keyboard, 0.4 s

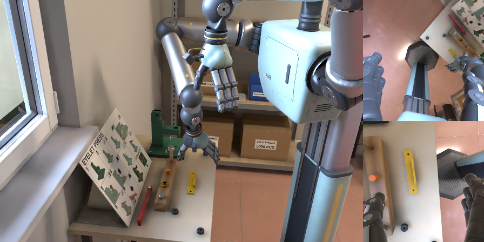R 77 784 1189, 15 94 30, 98 -11 -14, 126, tips 0 -75 145, 23 74 147, 0 74 147, -23 74 147. L 89 401 919, -1 100 0, -50 0 86, 126, tips 0 76 145, 23 -74 147, 0 -74 147, -23 -74 147. Base. Camera 944, 1 47 88, 100 -1 0

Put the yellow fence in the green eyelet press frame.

R> a13 r1 w9 i2 q2 j3
